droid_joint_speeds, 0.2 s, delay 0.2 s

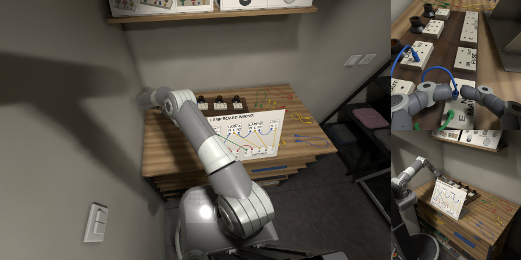R joints -18 76 17 55 154 -112 88, 692 93 83, -1 -82 -58, -100 2 0, 11, tips 0 -18 158, 30 125 157, 0 16 160, -30 125 157. Torso joints 838. Base. Head -9 55. Camera 11 145 876, 56 -9 -82, -16 -99 0

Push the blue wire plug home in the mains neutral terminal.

[0.00, 0.00, 0.00, 0.00, 0.00, 0.00, 0.00, 0.98, 0.000, 0.024, 0.000, 0.000, 0.000, 0.000, 0.000, -0.026, 0.000, 0.000, 0.000, 0.000, 0.000, 0.000, 0.000, 0.00, 0.00, 0.00]
